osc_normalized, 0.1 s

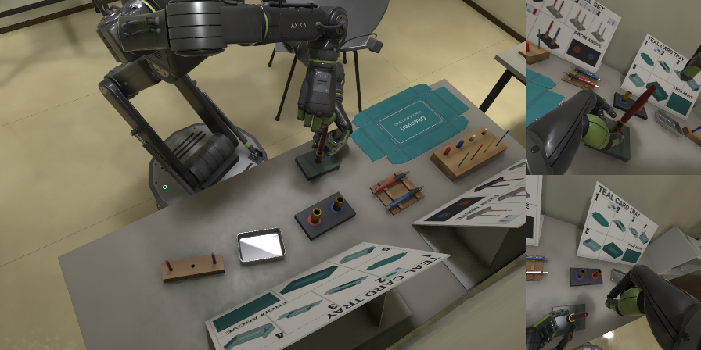R 484 -78 949, 0 0 -100, 50 -86 0, 0, tips 15 39 125, 17 50 125, 7 44 75, -10 40 66, -21 39 59. L 485 -19 802, 1 -90 -44, -100 0 0, 16, tips 15 -25 125, 15 -69 126, 6 -43 74, -10 -40 66, -21 -39 60. Base. Camera 714 -633 1640, -31 45 -84, 80 60 3

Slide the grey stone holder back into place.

[0.000, 0.000, 0.000, 0.000, 0.000, 0.000, 1.00, 0.000, 0.000, 0.000, 0.000, 0.000, 0.000, 0.000, 0.000, 0.000, 0.000, 0.000, 0.000, 0.000, 0.000, 0.000, 0.000, 0.007, -0.013, 0.024, -0.004, 0.001, 0.67, 0.000, 0.000, 0.000, 0.000, 0.000, 0.000, 0.000, 0.000, 0.000, 0.000, 0.000, 0.000, 0.000, 0.000, 0.000, 0.000, 0.000, 0.000]
